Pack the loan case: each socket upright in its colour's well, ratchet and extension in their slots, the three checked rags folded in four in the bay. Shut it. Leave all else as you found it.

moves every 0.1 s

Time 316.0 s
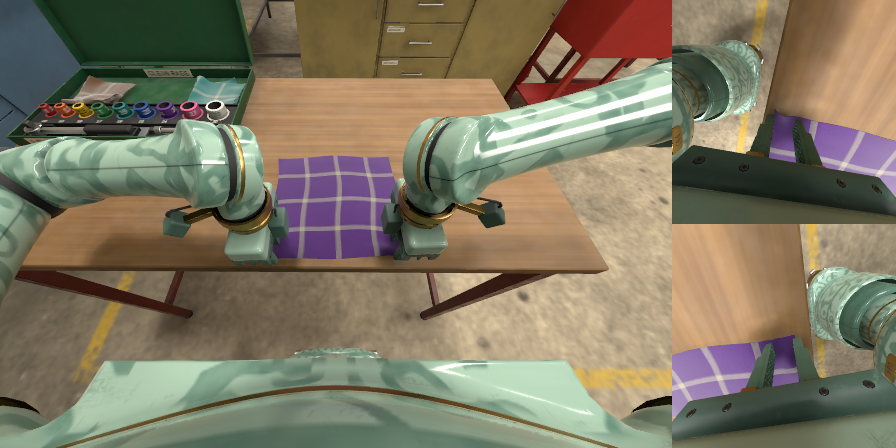C561 R529595291500600500504500400027e599527297 L472595288500600500496500600019e401554293 E500560

R500502500499500500490 L500503500499500500490
R501502499500500500491 L500503500499500500491
R501502499500500500491 L500503500500500500491
R501502499500500500494 L500503499500500500495
R501502500499500500494
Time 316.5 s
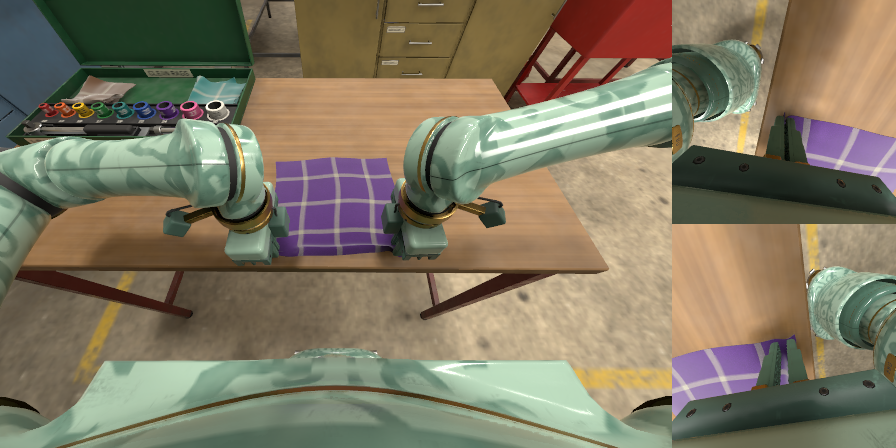C561 R529595291499600500504500400010e600527297 L472595288500600500496500600003e401554293 E500560

R500502500499500499495
R500502500500500499495
R501502500500500500495
R501502499
hold
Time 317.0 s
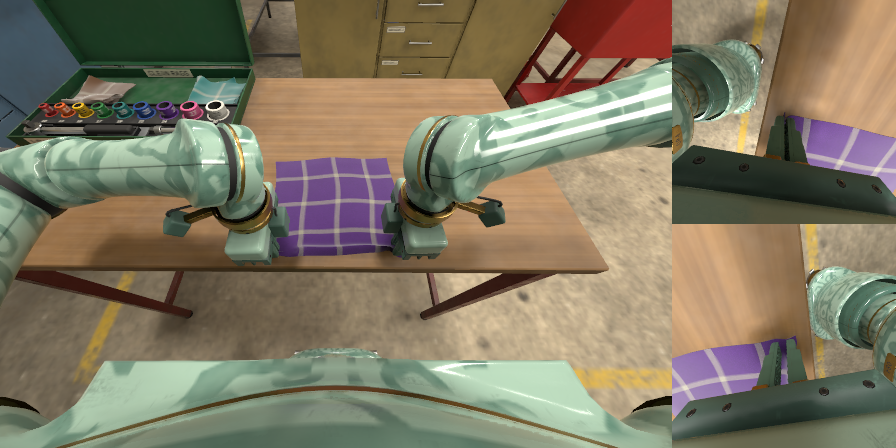C561 R529595291499600500504500400010e600527297 L472595288500600500496500600003e401554293 E500560

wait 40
R500500499
hold
R500500499
hold
R500500500
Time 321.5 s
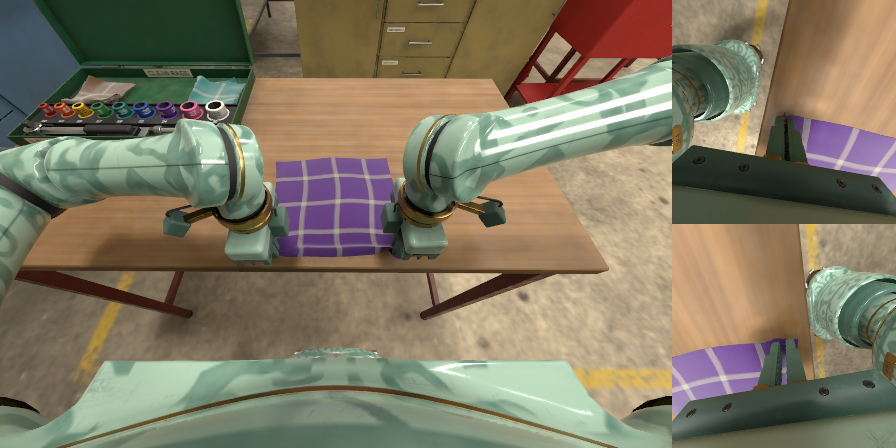C561 R528594291499600500504500400007e600526297 L472595288500600500496500600003e401554293 E500560

hold
hold
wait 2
R501496500 L499497501
R501491502501501499500 L499491503
R500484506 L499484507
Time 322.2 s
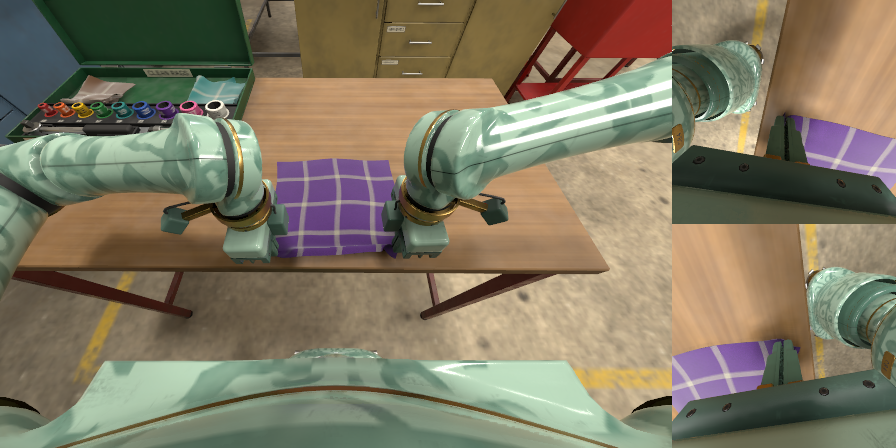C561 R529593291500600500503500400002e599525296 L472593289500600500496500600003e401552293 E500560

R500480509500500499500 L499479509
R500480512 L499478512
R500482514 L499481512499500500500
R500483515499500500500 L499483513e500490502
R500484516498500500500 L499484513498500500500
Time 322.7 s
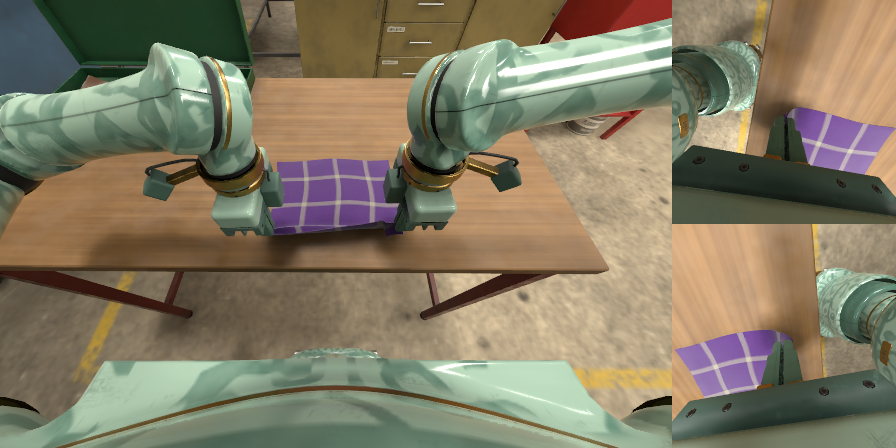C561 R528583297500600499503499400002e600518295 L471583295500600499496501600003e400544295 E500560

R500484517497499500500 L499484515497500500500
R499483517496499500500 L498485516496500500500
R499484517495500499500 L499486518495499500500
R499486519494500499500 L499488519494499500500
R499490522494499499500 L499492521494499500500
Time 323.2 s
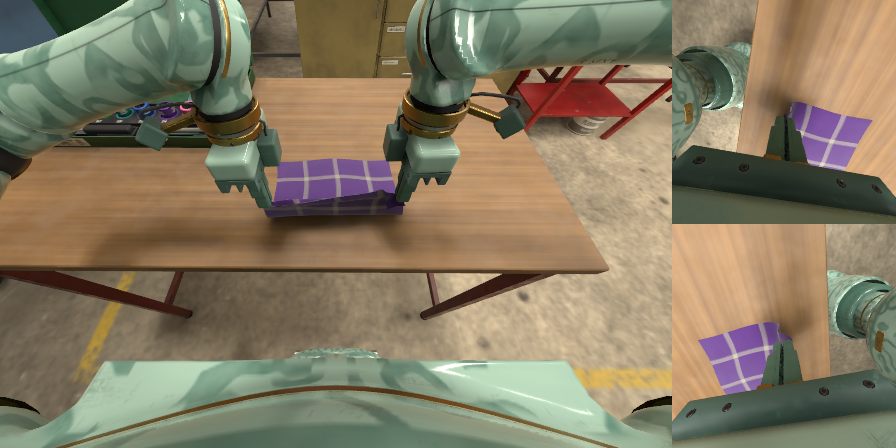C561 R528575307501600491504491400002e598515296 L471576304501600491495509599003e401539296 E500560

R499494524493499500500 L498496522493500500500
R499500525493500500500 L499500524493500500500
R499504525493500500500 L500503525493499500500
R499508525494499499500 L500507523494499500500
R499510524494499499500 L499509522494500500500
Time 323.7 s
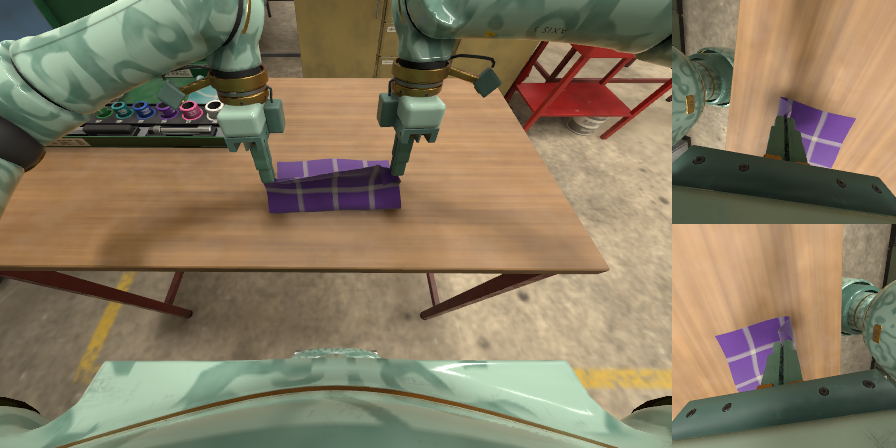C561 R527575320501598478505478403002e591517299 L471576316502597478494522597003e406538298 E500560

R500511523494500499500 L499511522494500500500
R500513522495500500500 L499512522495499500500
R500515521496500500500 L500515520496499500500
R501516519497499499500 L499516518497499500500
R500516518498499499500 L499517516498500500500
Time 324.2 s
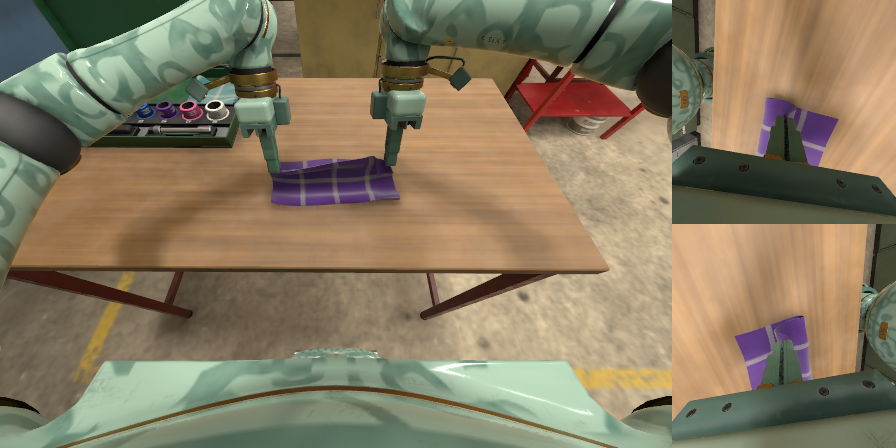C561 R527582331502595469506468405002e582524303 L470582327503595468494532595003e412542301 E500560

R500517517499500500500 L499517515499500500500
R500516513 L499517512
R500514509501500500500 L499515510
R500511505502500499500 L499511506502500501500
R500507502 L499507504
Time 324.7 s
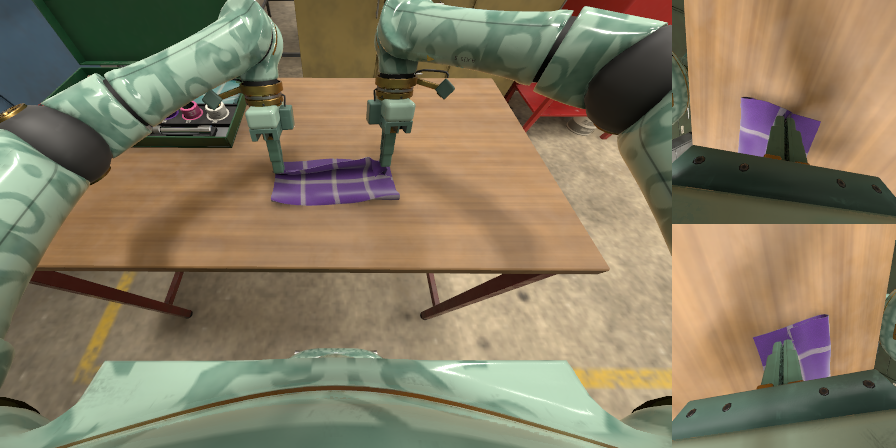C561 R527590338502595468506468406002e577529305 L470590333503594467494533594003e416547301 E500560

R501503501502500500500
hold
L500500499501500500500
R500500499
hold
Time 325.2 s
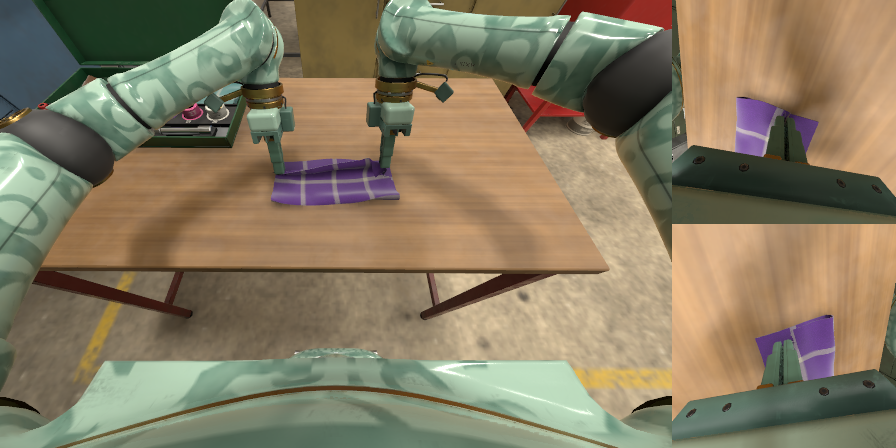C561 R527591338502595469506469405002e578530305 L470591334503595469494531595003e416548301 E500560

L499500500
R500500501503499500500 L499501501503500501500
R499501503506499500507 L499501503507500502507
R499502504508500500500 L499501503509500502500
R499501504509500500509 L499501504509500501509
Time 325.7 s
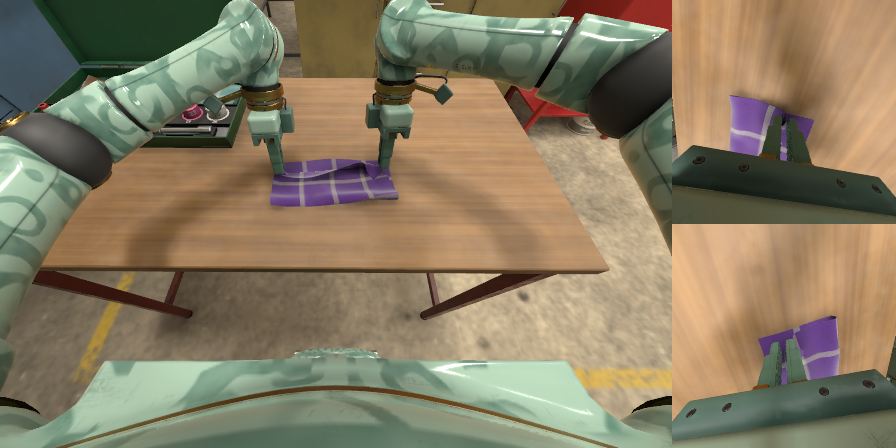C561 R526591339502597476507476403009e579530305 L469592335501597476493524597009e415548301 E500560

R499501504509500501500 L499500505509500500500
R499500504509500501510 L500500504509500500510
R499500503506500501500 L500500502506500500500
hold
hold
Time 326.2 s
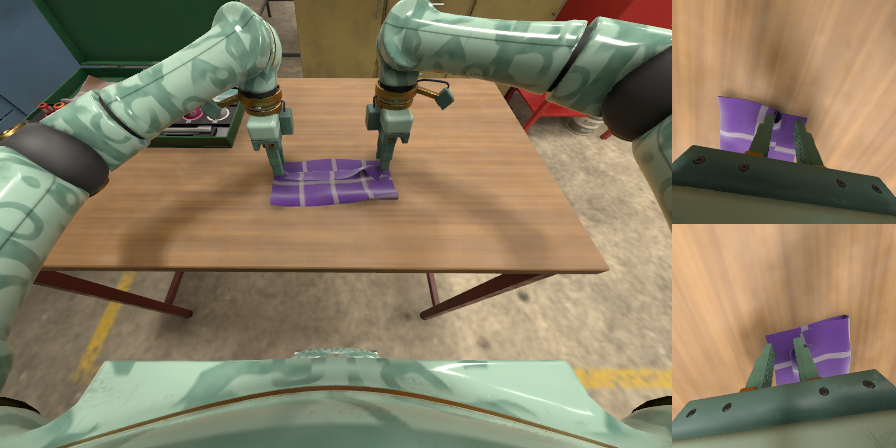C561 R526592341501599488507488401028e583530304 L469592337500599488493512599028e413551299 E500560

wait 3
R501500499 L501499499
hold
hold
R500499499
hold
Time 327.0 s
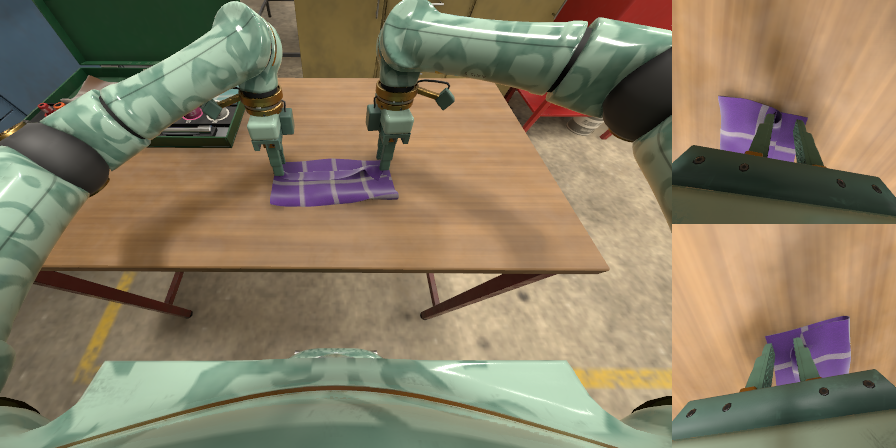C561 R526592341501599487507487401028e583530304 L469592337500599488493512599028e413551299 E500560

R500498499501500500500
R499493498504500500500 L500499499
R499488497508500500500
R499486490511501501500
R499489482513500501503 L500499499
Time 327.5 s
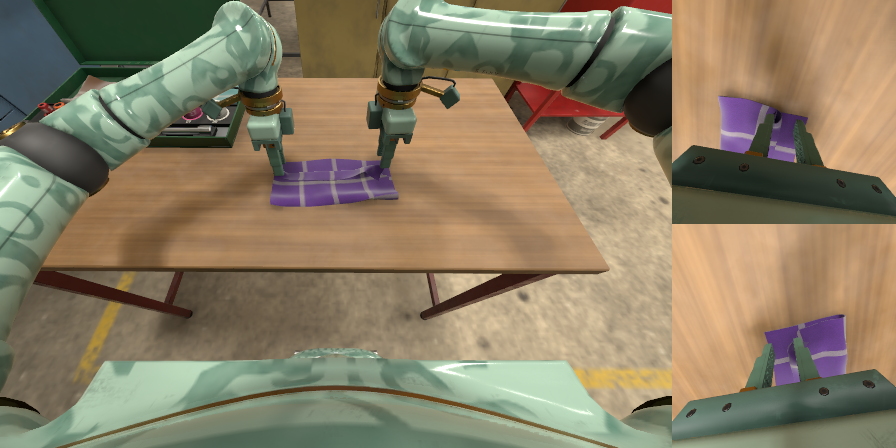C561 R526588339501600497507497400028e587528302 L469592337500599488493512599028e413550299 E500560

R497495475514500501500
R496501473514500501494
R497507476513500501500
R498511482511500501500
R499512490507500501500
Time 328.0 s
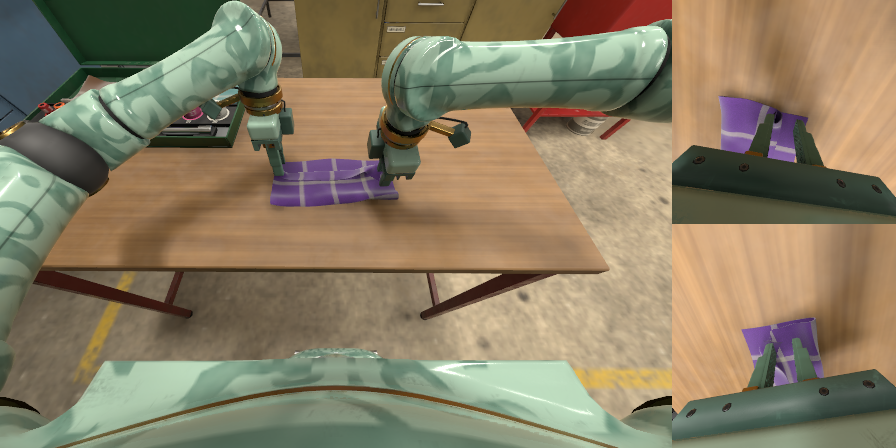C561 R524589328499598522507522403024e595527299 L469592336500599488493512599028e413550299 E500560

R501510496
R501507499
R501504499 L500499500501500500500
R500502501498500499500 L499500502503500500500
R500500503497500499508 L499500504504500500500
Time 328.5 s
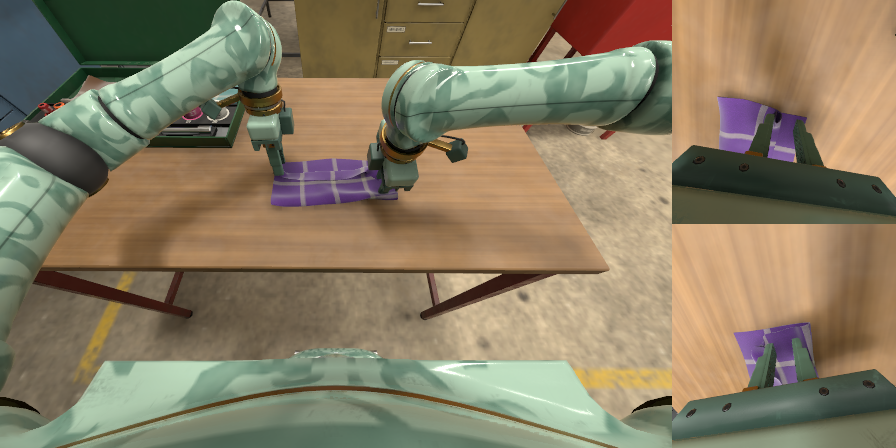C561 R525593327499597523506523403024e595529299 L469592337500599489493511599028e413551299 E500560

R500499504496500500500 L499500506504500500500
R500499505497500500509 L500499507505500500500
R500499505497500500500 L501499507505500501500
R500499505498500500509 L501499507505500501500
R500499505498500500500 L500499508504500500500
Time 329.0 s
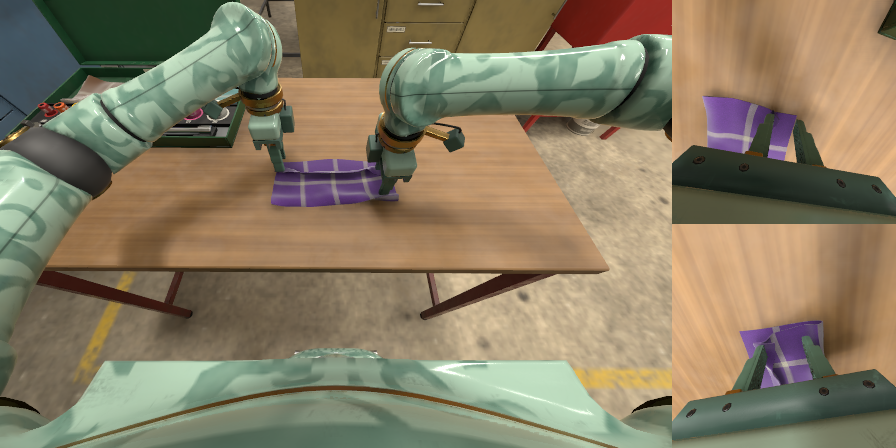C561 R525592330499598518506518402050e594529300 L469592341499600497493503600028e413552299 E500560

R500498505498500500510 L500499508503500500500
R500498505498500500500 L499499508
R500498506498500500510 L500499508
R500499506498500500500 L500499508
R499499505498500500510 L500499506
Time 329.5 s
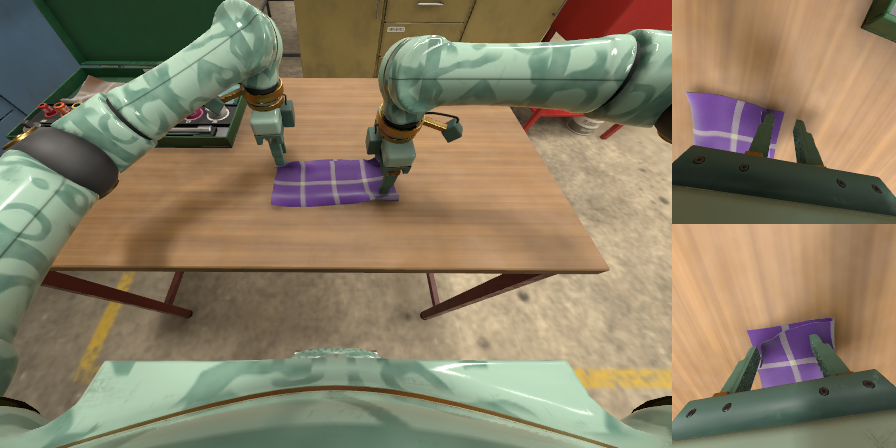C561 R525592333499599514507514401070e592529300 L469592345499600500493500600028e415552300 E500560

L500499503
hold
hold
hold
R500497502499500500500 L501500504
R500495504497500500500 L501500508500500499500
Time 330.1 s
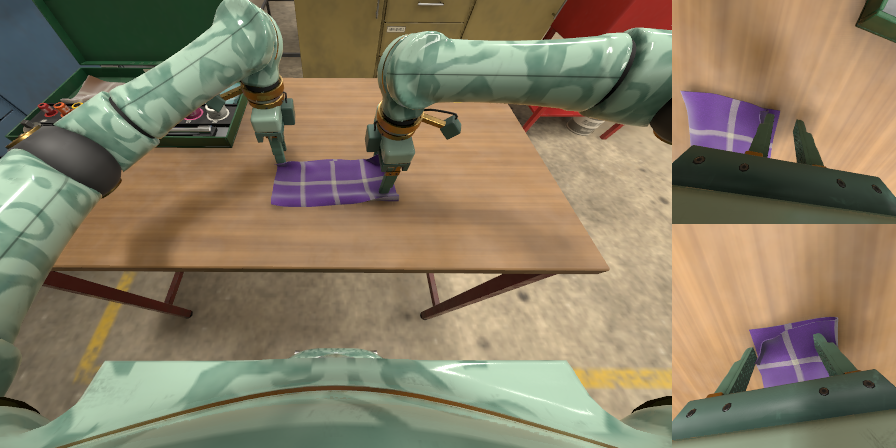C561 R525592334499599512507512401080e592529301 L469592347499600500493500600028e416552300 E500560

R499491508495499500500 L501498510
R499489511494500499500 L500496509
R500485512493500499500 L500490507
R500483513494500500500 L500484503501501500500
R502484519496502500500 L501478489501502500500
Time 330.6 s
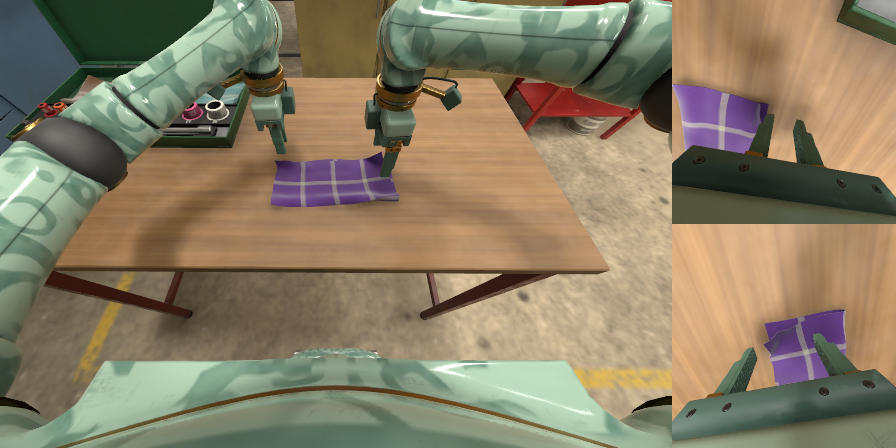C561 R524586340500600501507501400080e587526302 L469588351500600500494500600028e419549301 E500560

R503487523499503500491 L503477476500503500503
R501491518500500500500 L502484476500500500500
R499495509501496500491 L503492483500496500504e493496498
R497497504500491501500 L504496484499490499500
R496497504500486501490 L506496481499486499503
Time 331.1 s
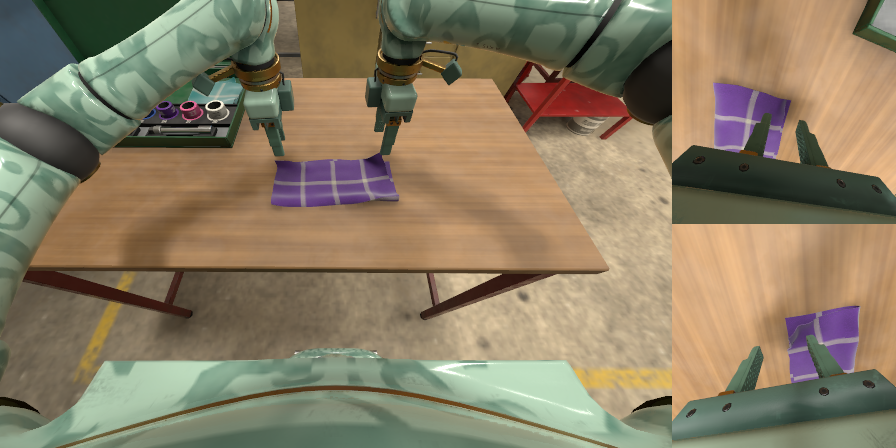C561 R524582347499600500511500401062e582525304 L471581341501600501489499599036e413545300 E500560

R495496505500483501500 L507496478500484499500
R493496505500483501491 L510496477500483498504
R492497504500483502500 L511497478500483498500
R491498503500483502500 L512497479500483498500
R490498503500483502500 L512498480500483498500
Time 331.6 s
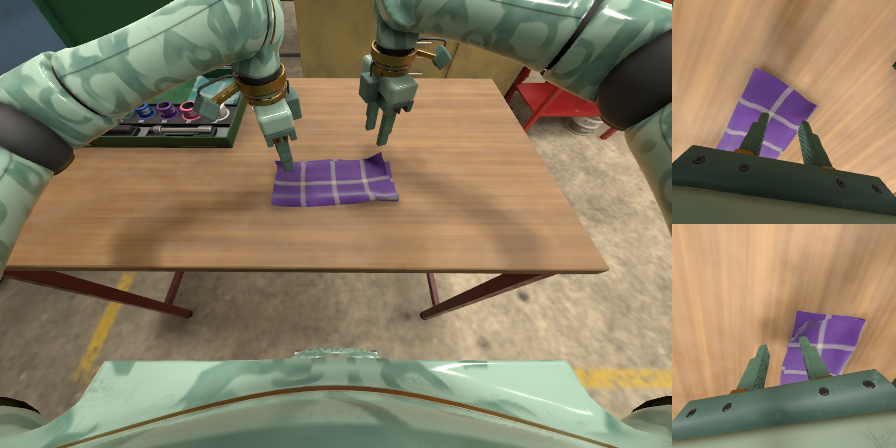C561 R521580350497600498541500409043e578528305 L476580330503600502460499591043e410540300 E500560

R490498503500483501500 L512498481500483498500
R489498502499482501500 L512498483500482498500
R489498501499483501500 L513497485500482498500e504495502
R488499499499483501500 L514498487501483499500
R488499498500483501500 L515499487501483499500
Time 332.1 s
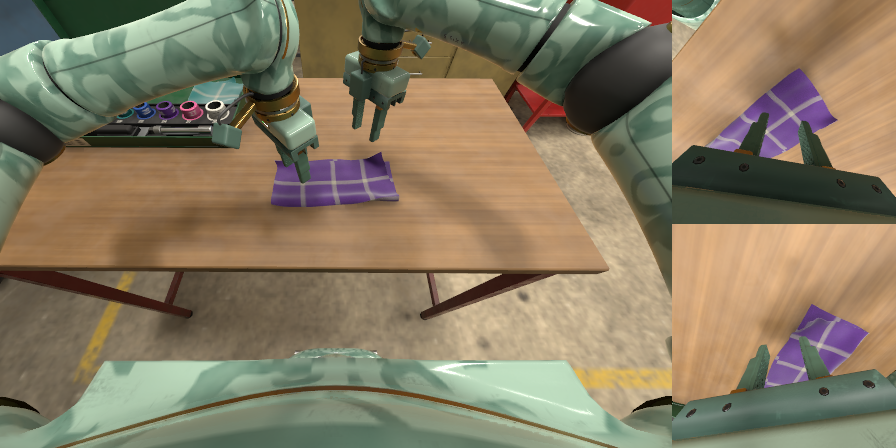C561 R515580351496600495567499426043e572530306 L483579322505600505433500574043e411537301 E500560

R487499497499483501500 L514499488501483499500
R487499497499483501500 L512500488501483499500
R486500496499483501500 L513500491501483499500
R487500496499483501500 L513501493501483499500
R488501496499483501500 L514500494501483499500
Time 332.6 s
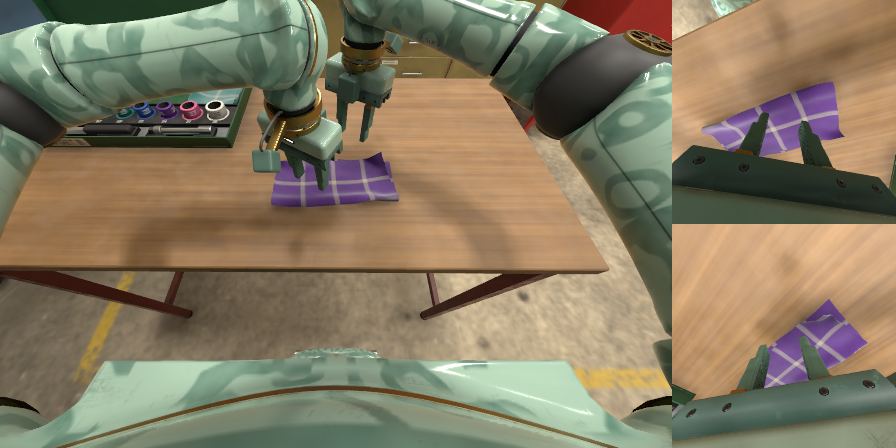C561 R508580349496600492587499450043e565532307 L490579317504600508413500550043e416532302 E500560

R488501496499483501500 L513500495501483499500
R487502494499483501500 L512500497502483499500e512496503
R487502493499482500500 L512501498502483499500e512497503
R489503492499482500500 L511503498501483499500
R490502491499483500500 L510504500501483499500
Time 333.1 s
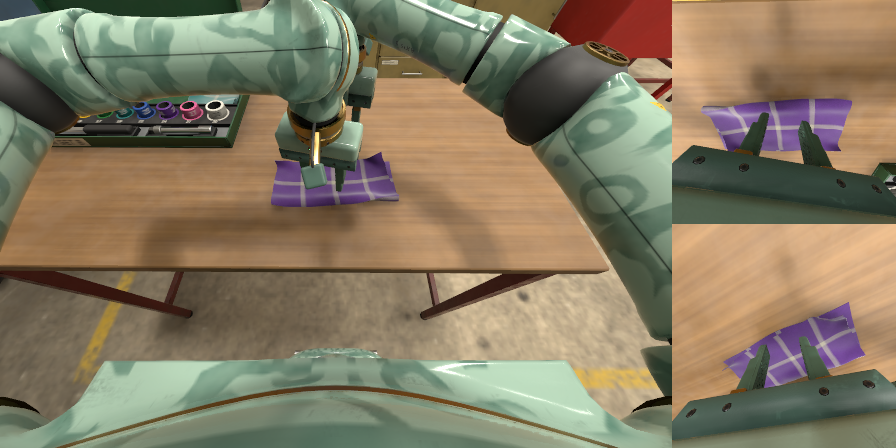C561 R502581347498599489598499480043e559535307 L496580316502599512402500520043e423528304 E500560

R491502491498484501500 L510503501502483499500
R491502491498484500500 L508503501502484500500
R494502494499488500500 L506502501501488500500
R496501496500493500500 L504501501501493500500
R498500498500497500500 L502500500500497500500
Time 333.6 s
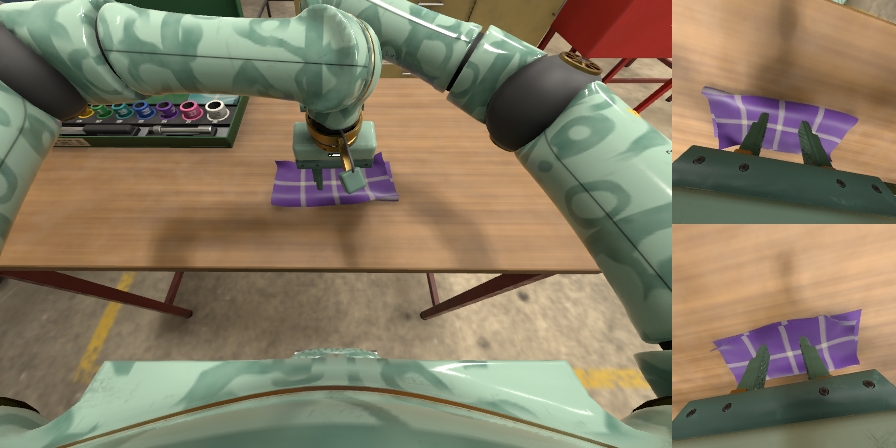C561 R498582343501599486600500504043e555536307 L500582317500599514400500497043e428525305 E500560

L501500500500499500500
hold
hold
R502505500 L499505499
R503512500 L499512499
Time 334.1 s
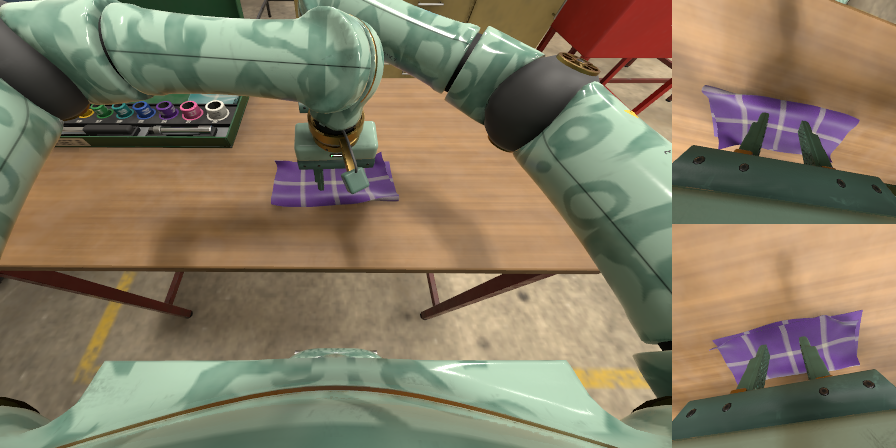C561 R498583343501599486600499505043e555537307 L500583317499599514400500496043e428526305 E500560

R503518501 L499518499
R502519501 L499520500
R501517500 L499517499
R500513499 L500512500
R500509498 L501509500
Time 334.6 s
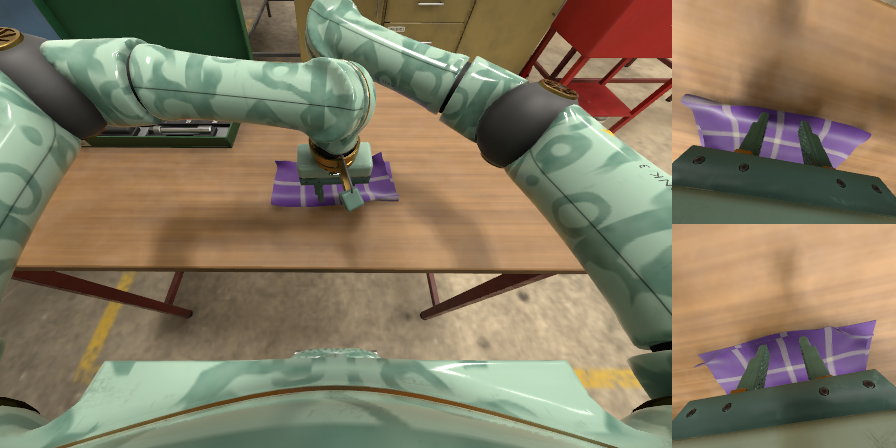C561 R499592343501599486600499504043e555543306 L499592317499599514400500496043e428532305 E500560

R500507498 L501507499
R499505499 L500505499
R499504500 L500503499e499507500
L500503500
R500503500
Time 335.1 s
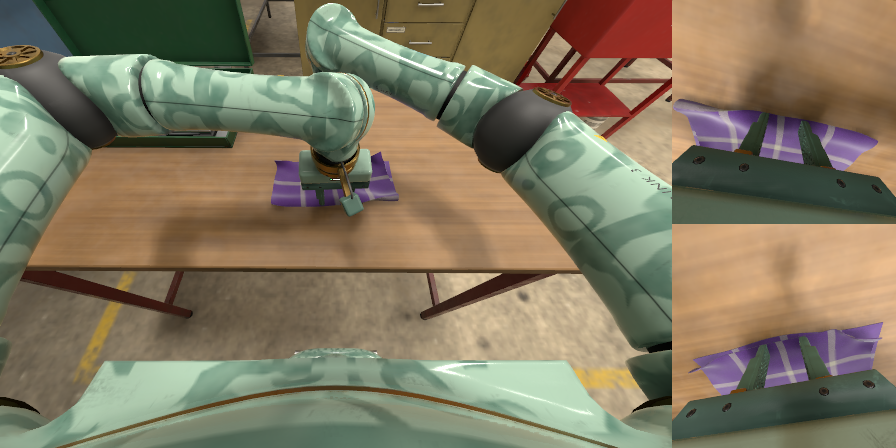C561 R498594343501599486600499504043e555544306 L500594317500599514400500496043e428535305 E500560

hold
hold
R500503500500500500490 L500501500500500500490
R500503500500500500490 L500501500500500500490
R500503500500500500490 L500501500500500500490
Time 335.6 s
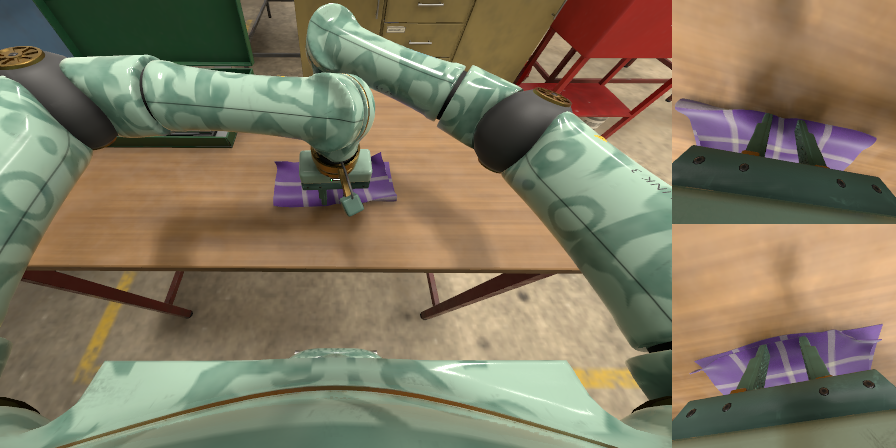C561 R498594344501599487600500504043e555544306 L500594317499599514400500496029e428535306 E500560

L499501500500500500490
L499501500500500500490
R500503500499500500490 L499501500500500500490
R500503499499500500490 L500502500499500500490
R500503499500499500490 L500502500499500500493
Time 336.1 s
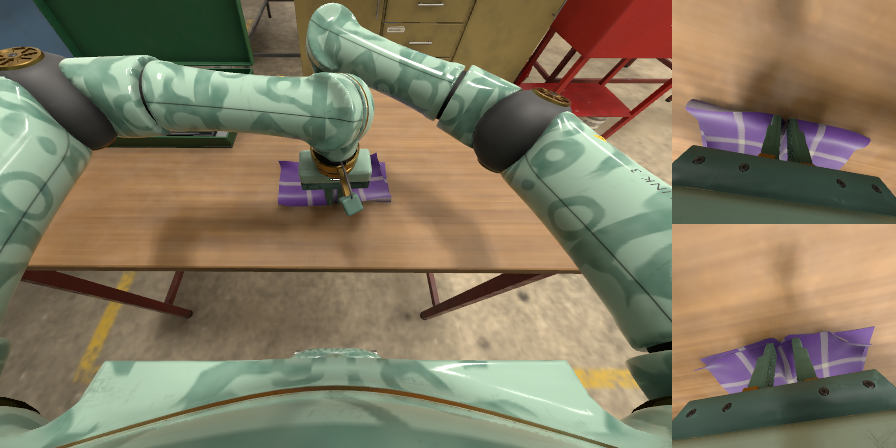C561 R498594343501599486600500505021e555544306 L500594317500599514400500496005e428535305 E500560

R500503500500499500490 L500501500500500500495
R500503500500500500490
R500503500500500500493
R501503499500500500494
L500501500500500500490
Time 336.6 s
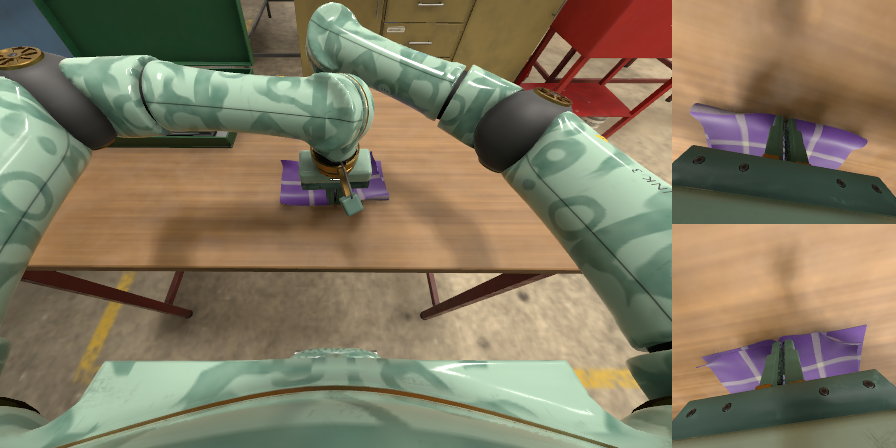C561 R499594343501599487600500505005e555544306 L500594317500599514400500496004e428535305 E500560

hold
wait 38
R500498500499501500500 L500495499499500500500
R500493500 L500487499
R500484499 L500479499
R500477498 L500474498
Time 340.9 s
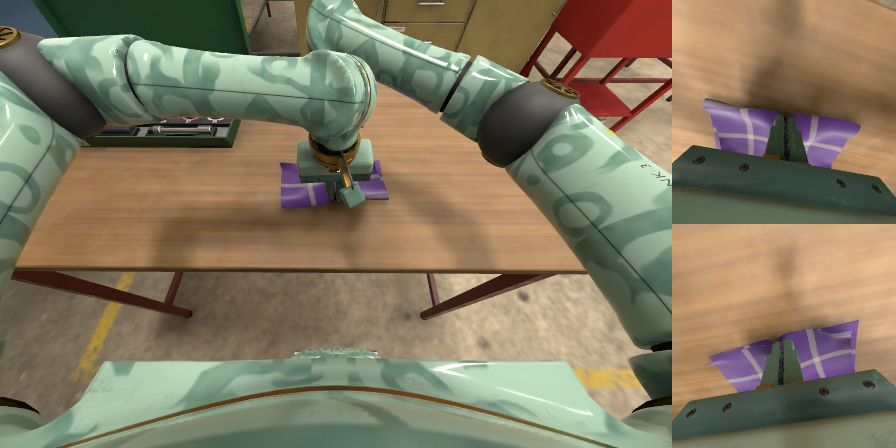C561 R499590343501599486600500504004e555542306 L500588317500599514400500496004e428531305 E500560

R501474498 L500473499
R501475499500501500500 L500473500500501500500
R500475499 L499474500
R500474499500502500500 L499474499500502500500
R501473499500503500500 L499474499500503500500e498485497
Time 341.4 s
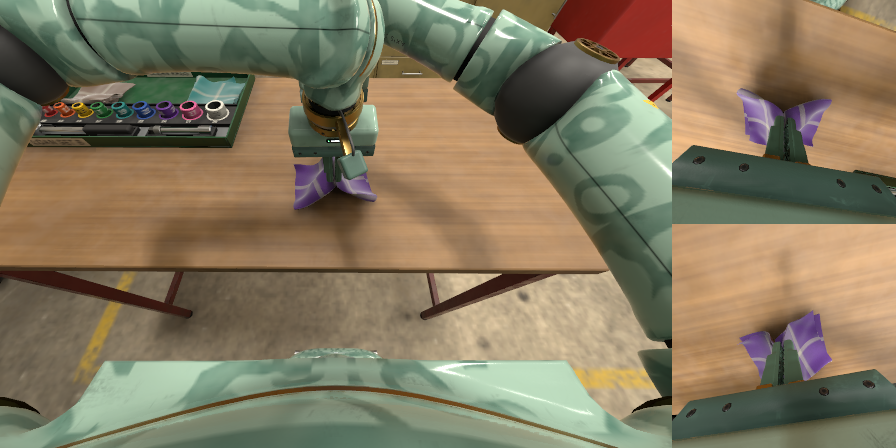C561 R499576343500599486600500502004e556534307 L499575317500599514400501498004e427521304 E500560

R503473500500504500500 L499474499500503500500e498486497
R504473501500504500500 L498473499500504501500e499486497
R504473501500505500500 L498471499500506500500
R504472501500508500500 L497471500500509500500
R505472501500511500500 L495473500500511500500
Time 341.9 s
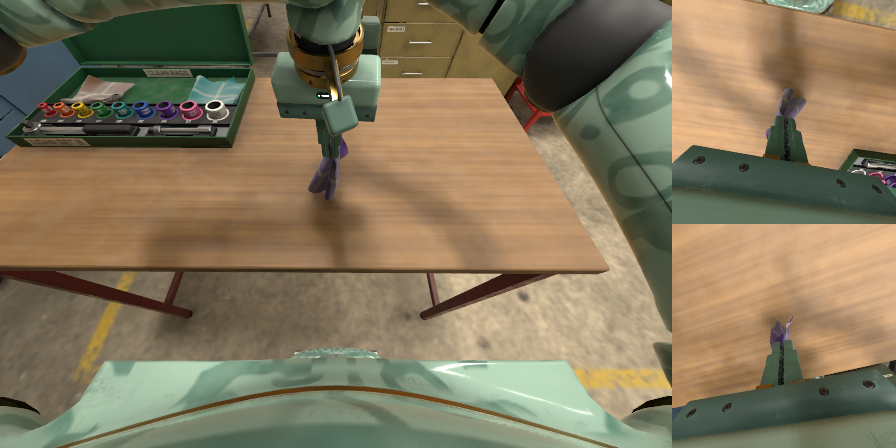C561 R501562343499599486600500491004e557524306 L498560317502599514400500509004e426514302 E500560

R507476501500514500500 L494477502500513501500
R508481501500516501500 L494482504500516502500
R507486501500517502500 L493487506500517502500
R507489501500517502500 L493490507500517502500
R507490501501517502500 L492492508501516503500
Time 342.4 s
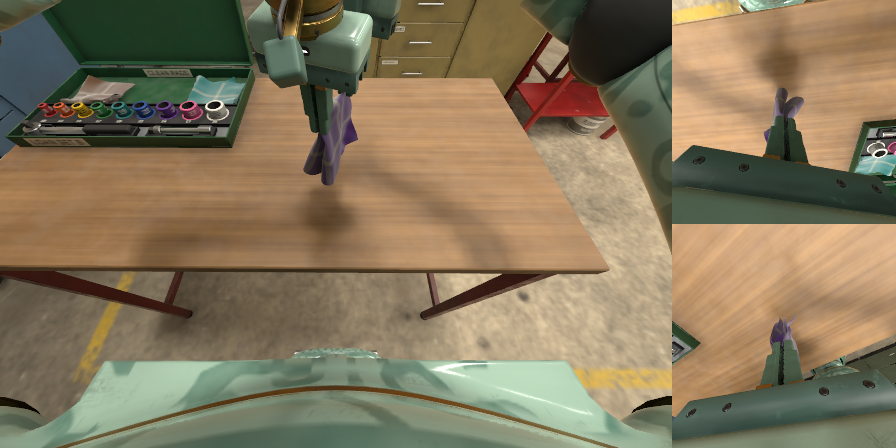C561 R505554344492599487593502463004e562517305 L495553320503599513407498537004e423512301 E500560

R507491501502516503500 L493492508502516503500
R506492502502516503500 L494492509502517503500e499508502
R505492502501517503500 L494493509502517503500e498509502
R505494502501517502500 L494495510502517503500
R505495501502517502500 L494495511502516503500
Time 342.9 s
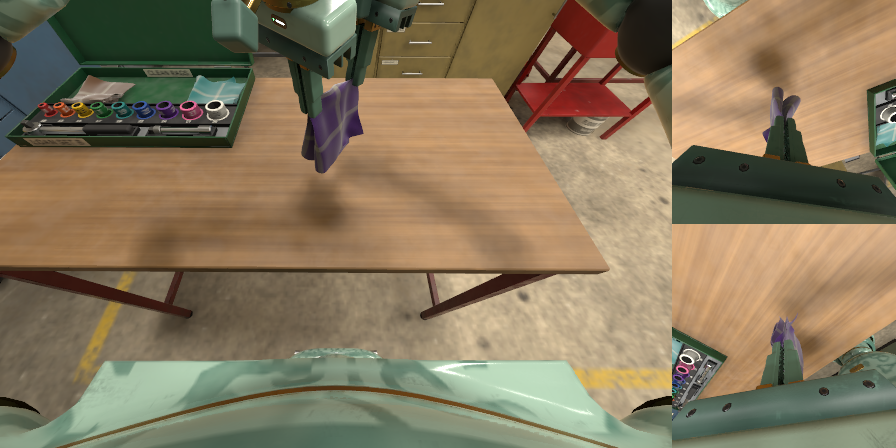C561 R508550345485599494577508437004e570514304 L491549325502599516423492563004e422515302 E500560

R505496502503516503500 L495496512502516503500
R505496502503516503500 L495497513503517503500
R505496503503516503500 L495499514504517502500
R505497503503516503500 L495498515504516502500
R505497504504516503500e514494495 L496498516504516503500
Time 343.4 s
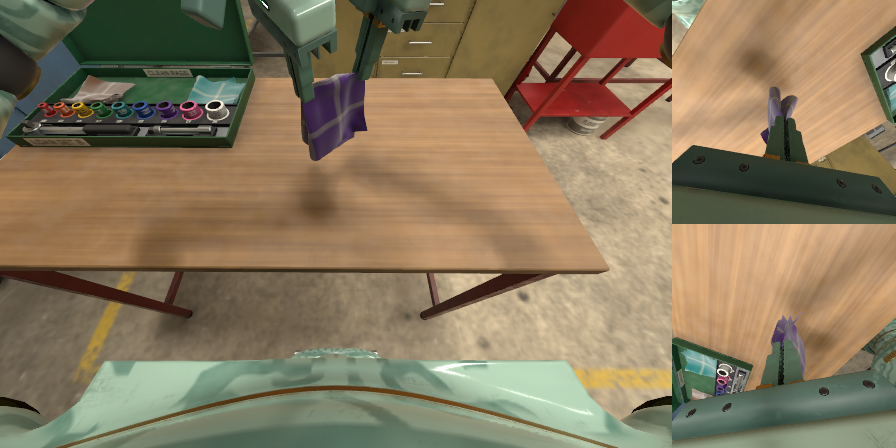C561 R510549347479598505555516418004e577513303 L489548332503598520445485582004e422519303 E500560

R505498505504516502500 L498498517505516503500
R505498506505516502500 L499498518506516503500e506518504
R504499508506516503500 L498498520506516502500e506518504
R504499509506516503500 L499499521506515502500e503514502
R504498510506515502500 L500499522507515502500e504511502
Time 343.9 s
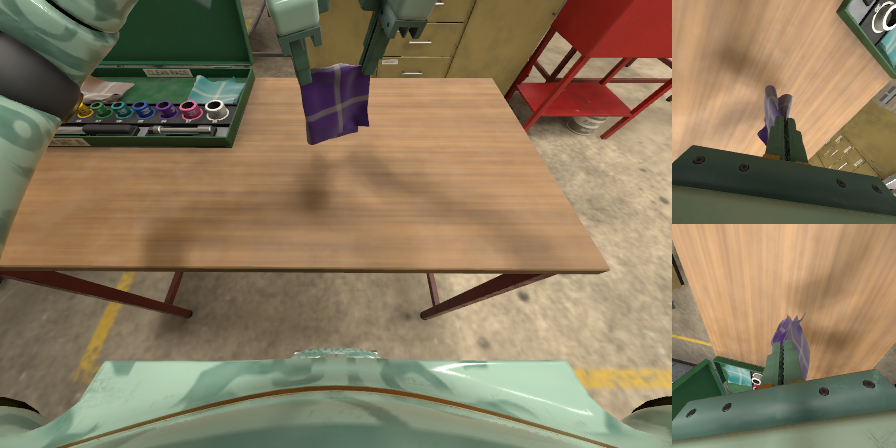C561 R513548351479596520528526408003e583511300 L488547343506596528471475592004e424527304 E500560

R503497510507515501500 L501498523508516502500e506515502
R504498510507515501500 L502498524508515501500
R504499511508515501500 L501498526508514501500
R503499511507514501500 L501498524508513501500
R502499509505510500500 L500498519506510500500
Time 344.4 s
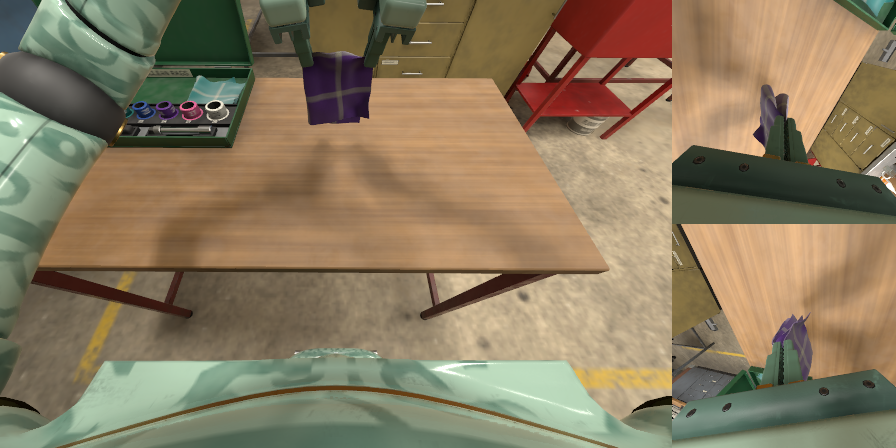C561 R514548357485592537503538407003e584509299 L488547356512592538496463593004e428535305 E500560

R501498506504506500500 L500499512505507500500
L500499506
R501499500501501500500
hold
L500500499
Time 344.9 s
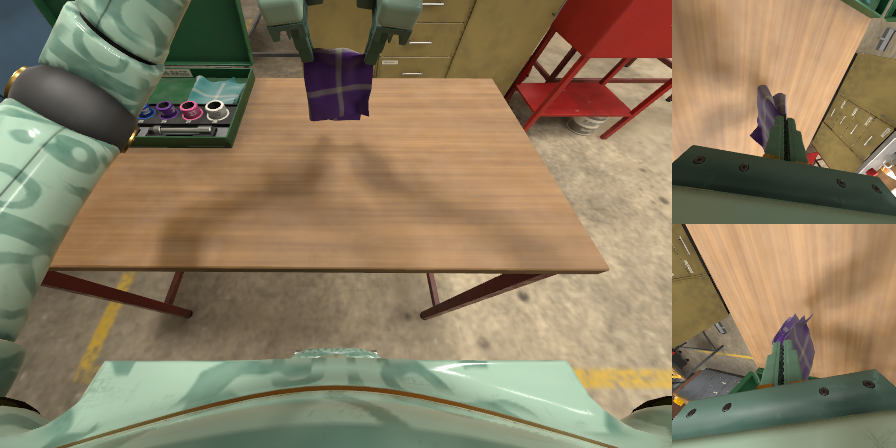C561 R515548359486591540500540408003e583508299 L488547358514591540500460591004e430538305 E500560

hold
hold
L500499499
hold
B501505500
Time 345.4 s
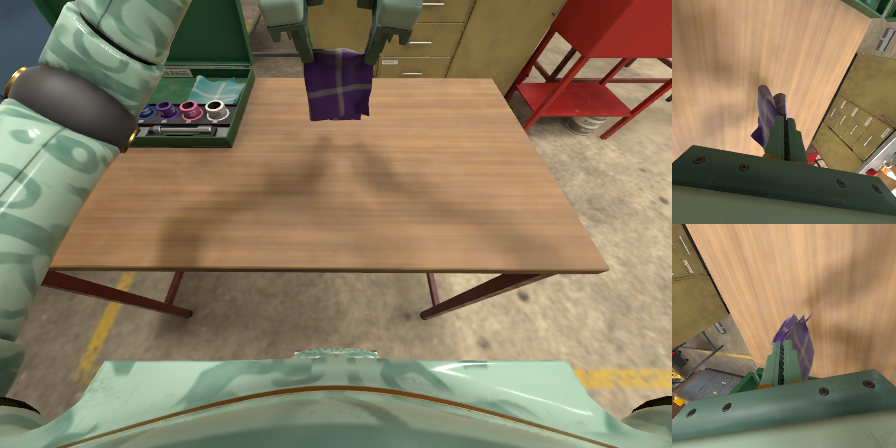C561 R515548359486591540500540408003e583508299 L488547358513591540500460592004e430538305 E500560

B502513500
B504522500
B506530500
B507537500
B508544499
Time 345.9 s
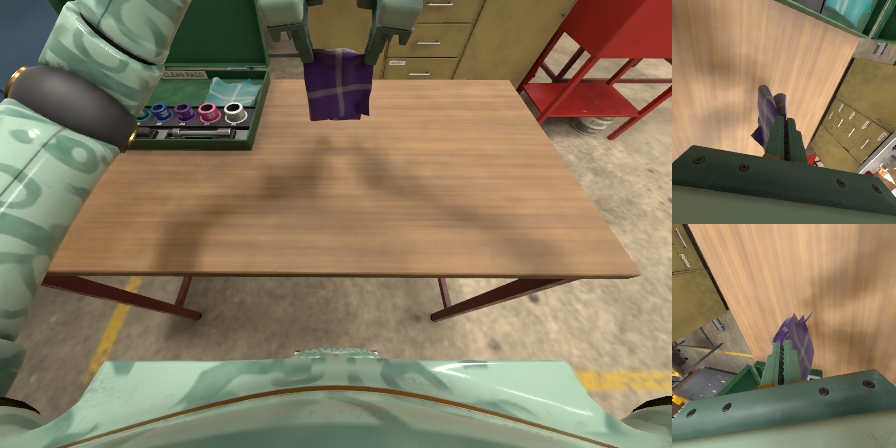C561 R515548359486591540500540408003e585508299 L488547358513591540500460592004e432538305 E500560

B510551499
B511557500
B512562500
B513566500
B514570499
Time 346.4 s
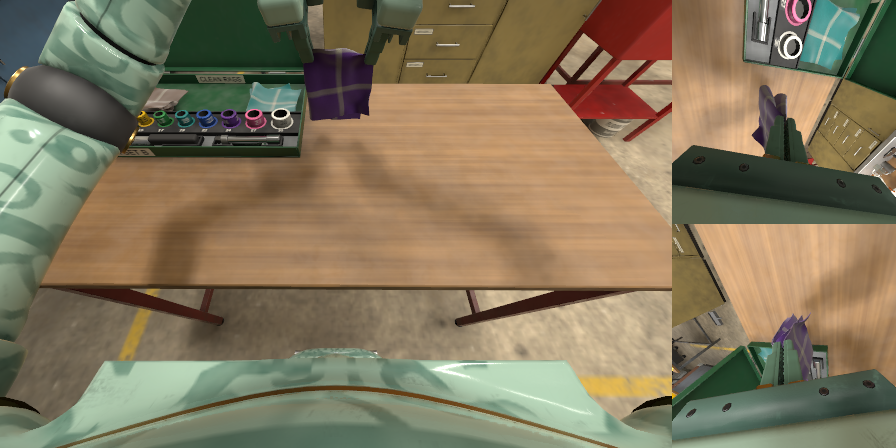C561 R515548359486591540500540408003e587508299 L488547358513591540500460592004e433538305 E500560

B514572499
B514573499
B514573500
B514573500
B513571500
